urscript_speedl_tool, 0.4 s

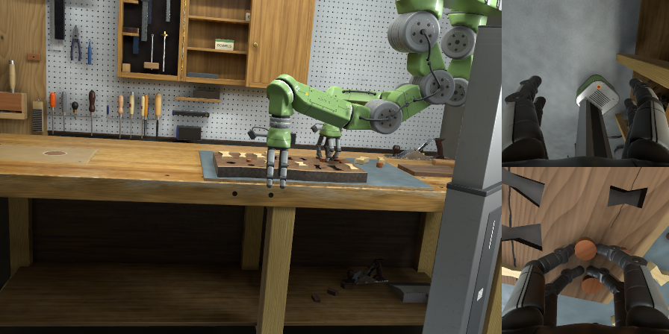R 352 378 1995, 1 100 0, -44 1 90, 27, tips 18 -21 147, 18 22 147, -18 9 143, -18 -10 143. L 98 333 1385, 0 100 0, 2 0 100, 126, tips 18 74 147, 18 -74 147, -18 -74 147, -18 74 147. Base. Camera 1315, 2 22 98, 100 -8 0

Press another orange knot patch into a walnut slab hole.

speedl(in_tool([0.000, 0.000, 0.006, 0.00, 0.00, 0.00]), a=5) # right
rq_move(229) # right
set_thumb([0.000, -0.020, 0.005]) # right
set_index([0.000, 0.028, 0.007]) # right
set_middle([0.000, 0.000, 0.000]) # right
set_ring([0.000, 0.000, 0.000]) # right
speedl(in_tool([0.000, 0.000, 0.000, 0.00, 0.00, 0.00]), a=5) # left
rq_move(0) # left
set_thumb([0.000, 0.000, 0.000]) # left
set_index([0.000, 0.000, 0.000]) # left
set_middle([0.000, 0.000, 0.000]) # left
set_ring([0.000, 0.000, 0.000]) # left
set_base([0.000, 0.000, 0.000])
